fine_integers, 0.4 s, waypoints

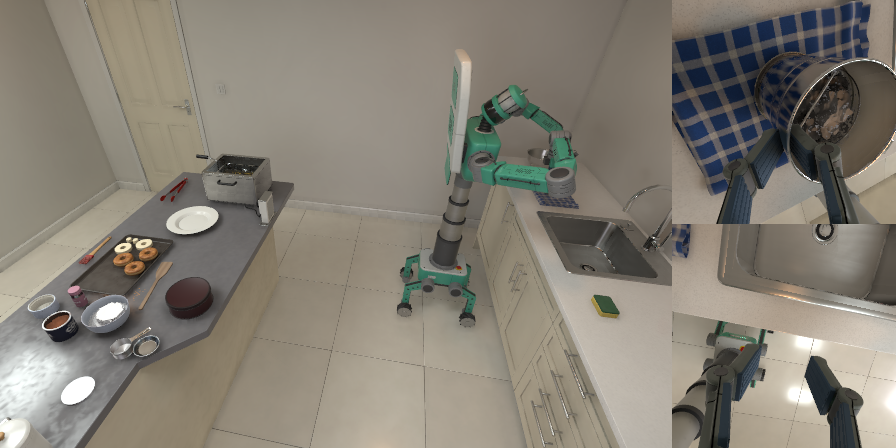R 373 -219 291, 18 0 -98, 0 -100 0, 43. L 584 242 128, 0 -34 -94, 0 -94 34, 5. Base. Camera -387 -1953 1107, -16 80 -58, 98 20 1
37260,-21949,29104,31261,75,2775,4253,58448,24212,12842,27918,22,-26,540,0,0,0

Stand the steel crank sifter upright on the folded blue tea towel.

37239,-21953,29111,31248,77,2776,4252,58383,24273,12060,27848,23,-20,55,-3,11,3
